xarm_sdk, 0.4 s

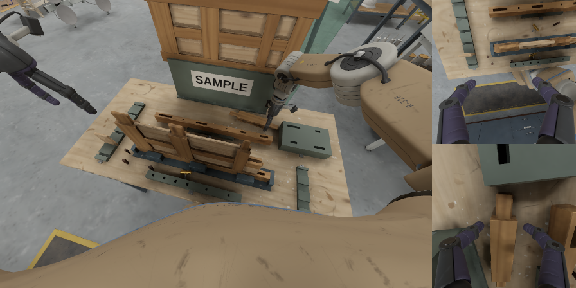R 500 -325 28, 0 0 -100, -86 51 0, 71, tips 0 -45 146, 0 43 146. L 378 300 359, 2 -10 -99, -43 -90 9, 103, tips 0 60 146, 0 -60 147. Base. Camera 87 -8 609, 49 -7 -87, -13 -99 0
right.set_servo_cartesian([500.1, -324.9, 27.9, 179.7, -0.1, -120.5])
right.set_gripper_position(481)
right.move_thumb(0.0, -44.6, 146.3)
right.move_index(0.0, 43.3, 146.4)
left.set_servo_cartesian([378.0, 300.2, 359.3, 175.1, -3.7, -25.4])
left.set_gripper_position(697)
left.move_thumb(0.0, 60.2, 145.9)
left.move_index(0.0, -59.8, 147.0)
base.move(0.0, 0.0, 0.0)

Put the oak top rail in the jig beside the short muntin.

right.set_servo_cartesian([500.4, -324.8, 19.3, 179.9, 0.0, -120.5])
right.set_gripper_position(482)
right.move_thumb(0.0, -44.8, 146.3)
right.move_index(0.0, 43.2, 146.4)
left.set_servo_cartesian([378.0, 300.4, 359.2, 175.1, -3.7, -25.4])
left.set_gripper_position(698)
left.move_index(0.0, -60.0, 147.0)
base.move(0.1, -0.1, 0.0)
